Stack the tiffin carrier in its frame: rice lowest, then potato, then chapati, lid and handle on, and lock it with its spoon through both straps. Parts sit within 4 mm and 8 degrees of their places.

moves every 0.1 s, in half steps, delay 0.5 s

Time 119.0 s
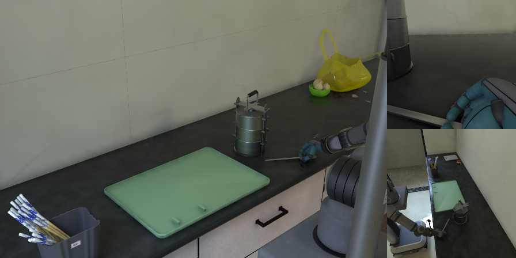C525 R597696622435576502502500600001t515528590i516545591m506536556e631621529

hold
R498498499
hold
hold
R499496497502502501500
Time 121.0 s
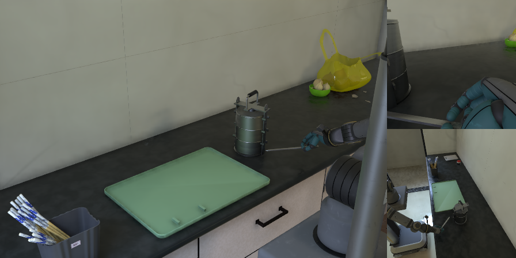C525 R597685620430571511512496599001t515528590i516545591m506536556e637614522

R499492497500504500500
R500496500
hold
hold
hold
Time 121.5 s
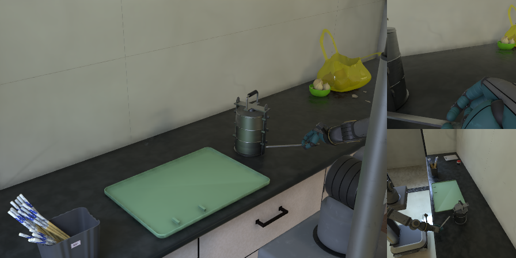C525 R597681619431570516518495598001t515528590i516545591m506536556e639612519

R499490497503506499500
R499480493504510500500
R498472490506514501500
R497472488507516503500
R497472488507516503500
R499470488505516502500
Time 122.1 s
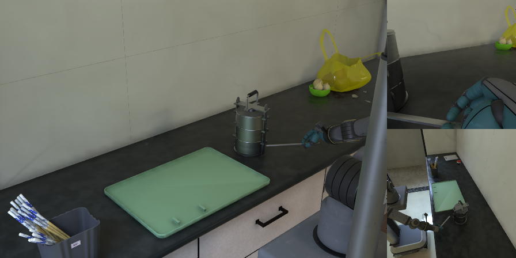C525 R597681619431570517519495598001t515528590i516545591m506536556e639611518

R498470490505516502500
R496470489505516502500
R496472489508516501500e524526471
R498470490508516501500e523530473
R498470490507516503500
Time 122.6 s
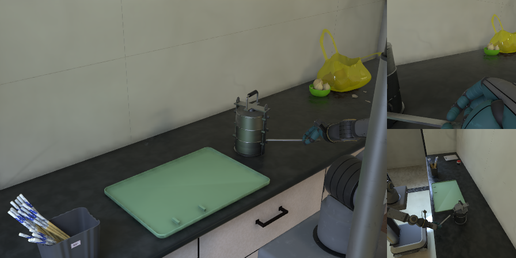C525 R597675617432568528530491595001t515528590i516545591m506536556e644612512

R499470488505516502500
R499470488506516501500
R499470488506516501500
R498470490507518503500t501502500i501497499
R495470491507516503500
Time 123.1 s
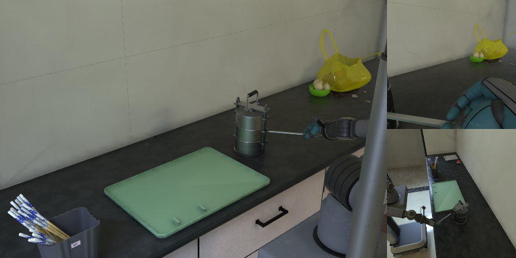C525 R597668614436565540543486589001t515528590i516545591m506536556e649616505

R496470489506516501500e506516492
R496470489506516501500e506514492
R496474489505516502500e501510498
R493478492505514502500
R487482501
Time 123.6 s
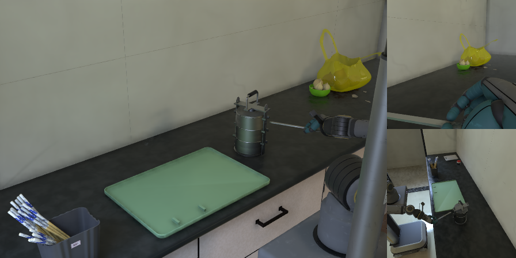C525 R597661612441562552554483582001t515528590i516545591m506536556e652619501

R483486508502504501500
R485490509
hold
hold
hold
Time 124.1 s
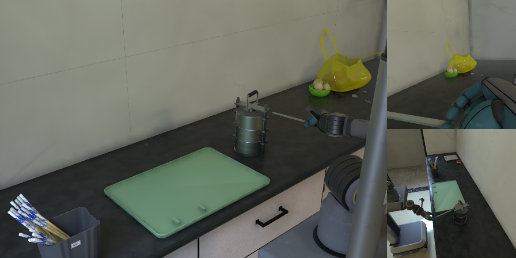C525 R597654610448558562565480573001t515527590i516545591m505536556e653622500

R499500502501500498500
R498498504
hold
R497498503498500499500
hold
R497498503
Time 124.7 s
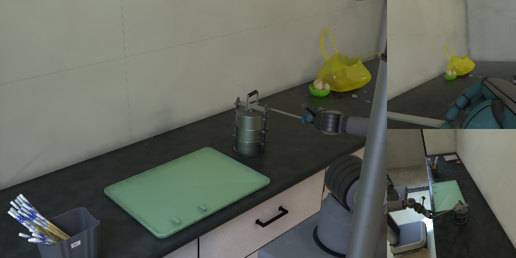C525 R594652611449558564566480572001t515527590i516545591m505536556e652621502

R497498503499500497500
hold
hold
R498500504498500499500
R496498505
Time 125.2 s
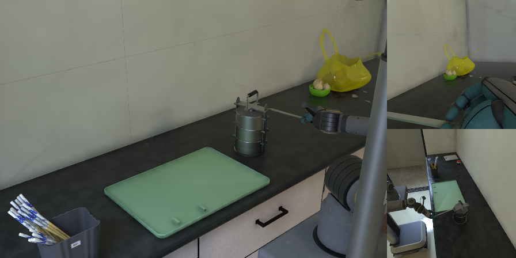C525 R594652611449558563566479572001t515527590i516545591m505536556e652620502

R491498505
R488498508
R485500509
R484500512
R484500512
